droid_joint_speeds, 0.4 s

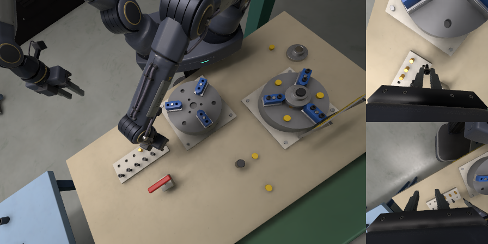R joints 27 -3 -4 111 -19 63 -23, 301 -418 292, 0 1 -100, 0 100 1, 41. L joints -42 76 -4 58 -13 60 12, 485 -177 110, 0 0 -100, 60 80 0, 15. Torso joints 589. Base. Camera 638 22 763, -31 -14 -94, 13 97 -19

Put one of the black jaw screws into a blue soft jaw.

[0.00, 0.00, 0.00, 0.00, 0.00, 0.00, 0.00, 0.63, -0.18, -0.44, -0.39, 0.70, 0.37, -0.29, 1.42, 1.00, 0.000, 0.000, 0.000, 0.000]
